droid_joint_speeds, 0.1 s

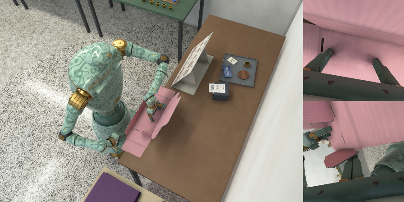R joints -13 32 8 122 115 -86 44, 335 -195 20, 20 85 -48, -11 -46 -88, 0. L joints 88 20 -101 104 94 -94 118, 457 41 16, 15 0 -99, 2 -100 0, 100. Torso joints 259. Base. Camera 984 -718 1715, -31 42 -85, 87 48 -7

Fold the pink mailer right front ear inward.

[1.00, 0.21, -0.69, -0.38, -0.08, -0.32, 0.46, 0.95, 0.00, 0.00, 0.00, 0.00, 0.00, 0.00, 0.00, 0.09, 0.000, 0.000, 0.000, 0.00]
